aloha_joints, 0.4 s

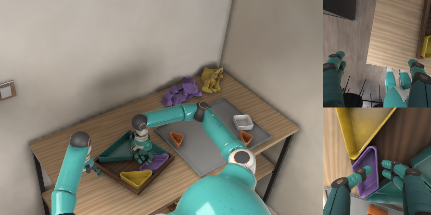R joints 114 49 -71 95 99 -99 64, 491 -80 59, -13 -7 -99, 98 14 -14, 20, tips 0 -19 145, 12 17 146, -12 18 147. L joints 126 86 -70 106 -68 104 -38, 468 275 210, 0 0 -100, 0 -100 0, 126, tips 0 75 145, 12 -74 147, -12 -74 147. Torso joints 357. Base. Camera -380 828 1469, 50 -57 -65, -71 -70 7
[2.203, 1.504, -1.215, 1.857, -1.187, 1.819, -0.655, 1.00, 0.000, 0.075, 0.145, 0.012, -0.074, 0.147, -0.012, -0.074, 0.147, 1.993, 0.857, -1.241, 1.664, 1.733, -1.722, 1.113, 0.16, 0.000, -0.019, 0.145, 0.012, 0.017, 0.146, -0.012, 0.018, 0.147, 0.357, 0.000, 0.000, 0.000]

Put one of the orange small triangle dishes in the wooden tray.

[2.203, 1.504, -1.215, 1.857, -1.187, 1.819, -0.655, 1.00, 0.000, 0.075, 0.145, 0.012, -0.074, 0.147, -0.012, -0.074, 0.147, 2.026, 0.916, -1.200, 1.641, 1.787, -1.767, 1.192, 0.16, 0.000, -0.019, 0.145, 0.012, 0.017, 0.146, -0.012, 0.018, 0.147, 0.357, 0.000, 0.000, 0.000]
